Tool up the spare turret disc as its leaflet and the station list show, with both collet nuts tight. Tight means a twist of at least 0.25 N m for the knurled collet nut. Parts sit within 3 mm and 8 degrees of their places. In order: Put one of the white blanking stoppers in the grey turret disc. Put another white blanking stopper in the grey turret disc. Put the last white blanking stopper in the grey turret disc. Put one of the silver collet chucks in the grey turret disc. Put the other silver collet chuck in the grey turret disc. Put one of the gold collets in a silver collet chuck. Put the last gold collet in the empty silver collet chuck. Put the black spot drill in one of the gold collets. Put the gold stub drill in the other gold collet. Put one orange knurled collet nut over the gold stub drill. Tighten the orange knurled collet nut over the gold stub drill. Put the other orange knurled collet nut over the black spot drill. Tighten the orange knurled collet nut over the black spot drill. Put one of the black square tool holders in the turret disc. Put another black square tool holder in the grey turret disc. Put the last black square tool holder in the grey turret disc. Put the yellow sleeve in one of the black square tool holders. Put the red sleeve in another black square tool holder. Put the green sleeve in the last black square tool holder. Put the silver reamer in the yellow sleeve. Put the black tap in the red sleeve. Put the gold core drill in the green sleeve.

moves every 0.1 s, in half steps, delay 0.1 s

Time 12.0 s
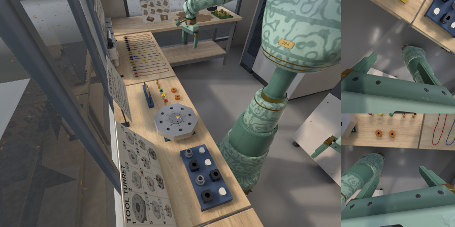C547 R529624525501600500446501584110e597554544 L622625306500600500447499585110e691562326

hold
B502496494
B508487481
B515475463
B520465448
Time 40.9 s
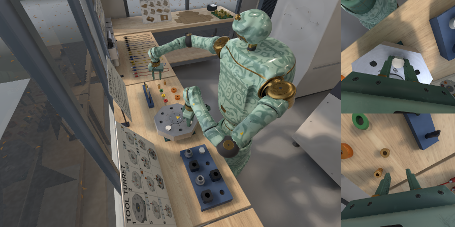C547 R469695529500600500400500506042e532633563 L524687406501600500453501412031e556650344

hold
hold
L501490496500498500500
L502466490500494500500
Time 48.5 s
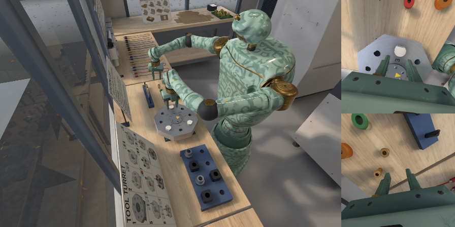C547 R469695529500600500400500506042e532633563 L499680431500600500596501528045e538624369

L532494384
L534498385
L534498385
L535500383e565508410
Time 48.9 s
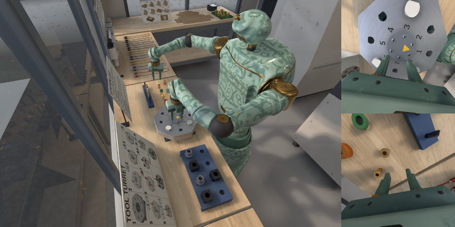C547 R469695529500600500400500506042e532633563 L506678407499600500596501528045e547623346

L535498383e570510415
L535500383
L534502387
L534502387498498500500
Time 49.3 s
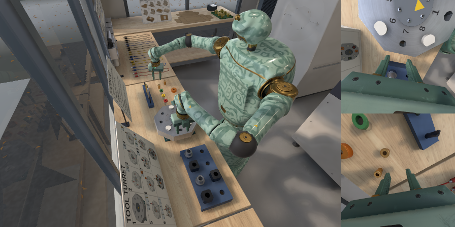C547 R469695529500600500400500506042e532633563 L513678382500600500596500528045e562624328

L528508402
L520518429
L512520458
L506512483
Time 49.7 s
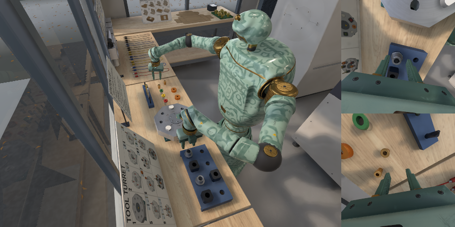C547 R469695529500600500400500506042e532633563 L519680362499600500596500529045e576626318

hold
hold
hold
L500516500
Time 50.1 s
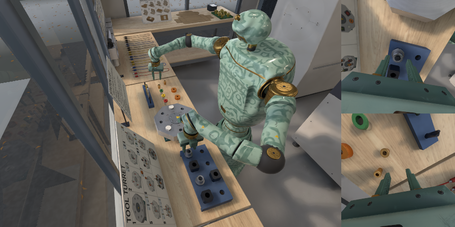C547 R469695529500600500400500506042e532633563 L519682360500600500596500529045e578627317

L500534498
L500542498
L500538498
L502522500
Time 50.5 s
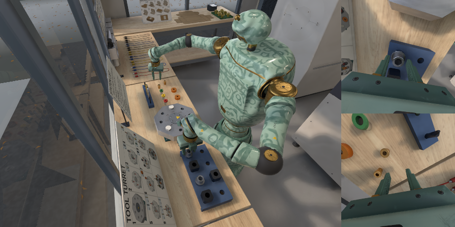C547 R469695529500600500400500506042e532633563 L519689360500600500596500529045e578630317

L502506500
hold
hold
L500500500500500500460
L500500500500500500460
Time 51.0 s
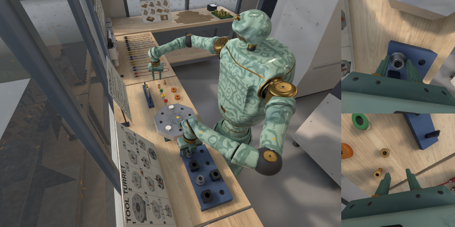C547 R469695529500600500400500506042e532633563 L519691360500600500596500529045e578631318

L502498500500500500469
hold
L502486500
L500462500
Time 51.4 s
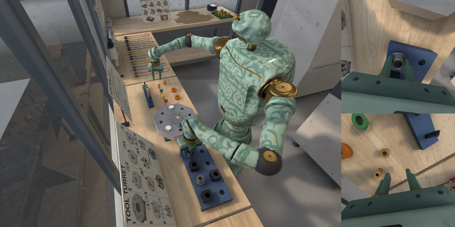C547 R469695529500600500400500506042e532633563 L519691360500600500596500529030e578631318

L500436510
L504418528
L506418557
L509436586
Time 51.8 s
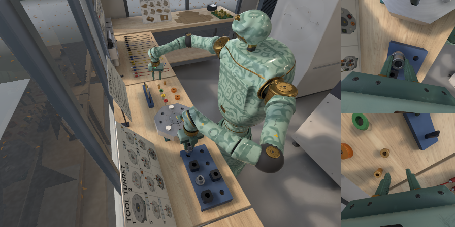C547 R469695529500600500400500506042e532633563 L520677364500600499596501529030e577625317

L509454605
L512464609
L512468611
L512470611
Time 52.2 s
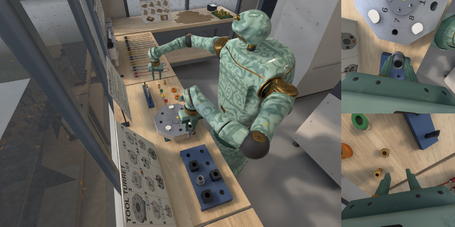C547 R469695529500600500400500506042e532633563 L522668385500600499596500529030e565617325

L514470612
L514472612e443474573
L512482609
L511498607502500498500
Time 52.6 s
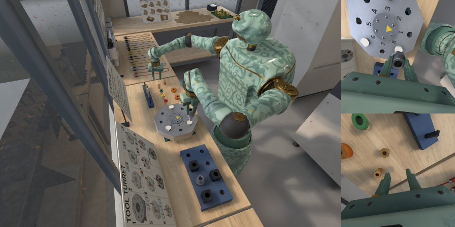C547 R469695529500600500400500506042e532633563 L524663409500600499596500529030e552610339

L509518586
L507536553
L503536521
L501518504
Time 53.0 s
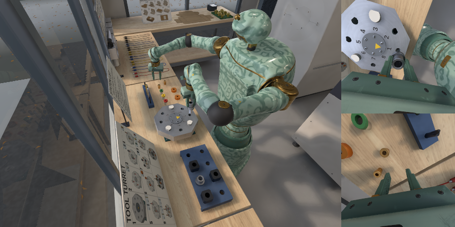C547 R469695529500600500400500506042e532633563 L526668424501600499596499529030e544611354

hold
hold
L501498496507500504500
L501500494515500505500
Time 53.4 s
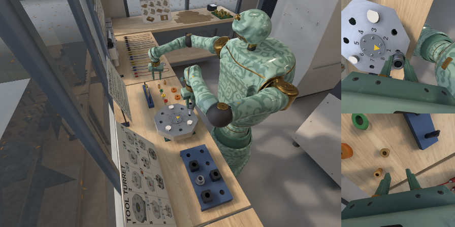C547 R469695529500600500400500506042e532633563 L526670424500600500596500529030e543613354

L501500494
L501500496504500501500
hold
L502496500
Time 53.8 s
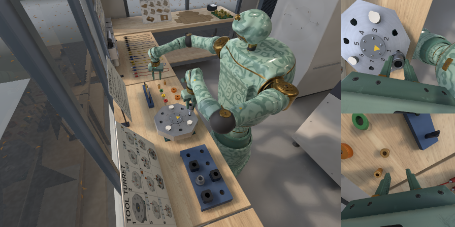C547 R469695529500600500400500506042e532633563 L526671423498600507596500529030e545616349

hold
hold
L502496500
L504496501
hold
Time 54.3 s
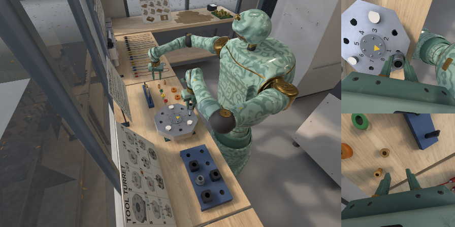C547 R469695529500600500400500506042e532633563 L526670423498600507596500529030e545616349

hold
hold
L500504500
L502510500502502500500
L502512500
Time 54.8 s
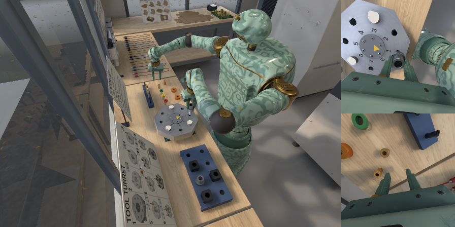C547 R469695529500600500400500506042e532633563 L526671424498600507596500529030e545616349

L502512500
L502508500
hold
hold
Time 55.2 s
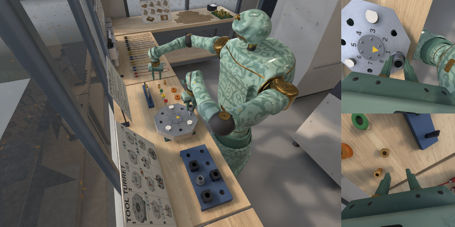C547 R469695529500600500400500506042e532633563 L526674424498600508596500529030e545619349

hold
L502508498
L502520498
L502528498
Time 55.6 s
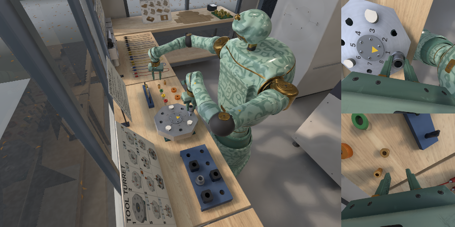C547 R469695529500600500400500506042e532633563 L526675424498600508596500528030e545620349

L502528498
L502526498e502528500
L502524498
L502516498
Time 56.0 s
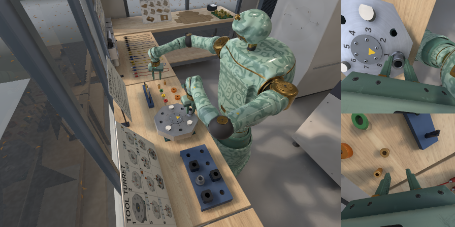C547 R469695529500600500400500506042e532633563 L526681424498600508596500529030e546625349

hold
hold
L502504498500500498515
hold
L502502498
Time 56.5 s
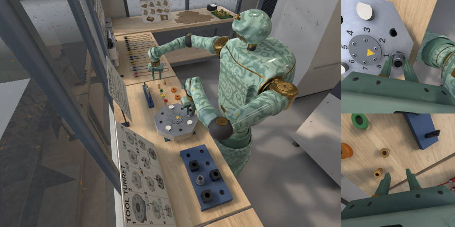C547 R469695529500600500400500506042e532633563 L526683424498600508596500528040e546627349

hold
L502484500
L502462500
L500452480500506502500
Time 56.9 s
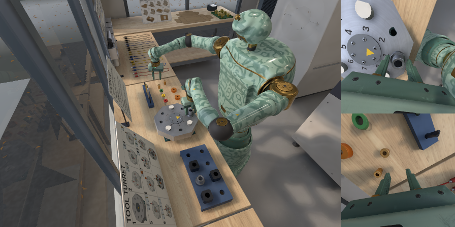C547 R469695529500600500400500506042e532633563 L526682423499600508596499528045e546626349

L503456441498516502500
L504472409498526502500
L506488393498532502500
L507500389496534501500
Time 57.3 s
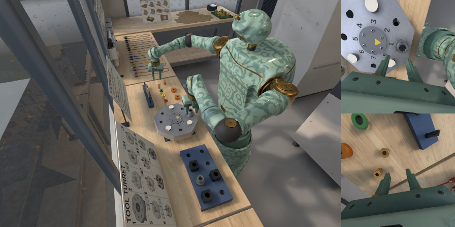C547 R469695529500600500400500506042e532633563 L527673413498600508598501518045e551620340

L505504388496536501500e571522430
L505508386496536501500e574526437
L506508384494534501500e577520441
L506508384494534501500
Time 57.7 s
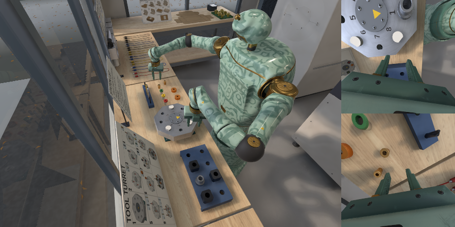C547 R469695529500600500400500506042e532633563 L528674389499600506600502492045e567625324

L506506384496536501500
L507508387496536501500
L505508386496534501500
L505508386496534499500
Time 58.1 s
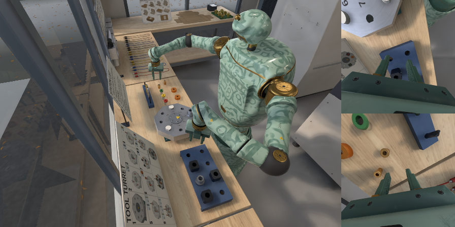C547 R469695529500600500400500506042e532633563 L529675365499600504594502467045e583627315

L505506386496534499500
L507508389496534501500
L506510393496532501500
L504516409496528501500
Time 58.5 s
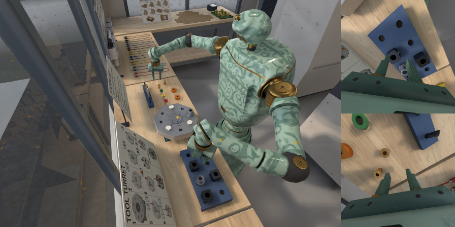C547 R469695529500600500400500506042e532633563 L530677341500600502583501444045e596629311

L502522435496520501500
L502522464498512500500
L501510486
hold
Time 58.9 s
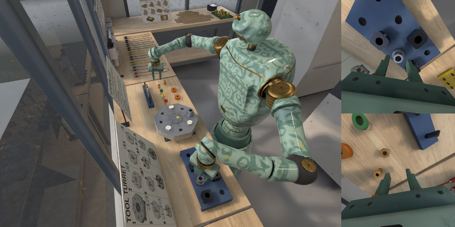C547 R469695529500600500400500506042e532633563 L530681326500600500573500432045e601630310

hold
L502500500
L500510500
L498528500
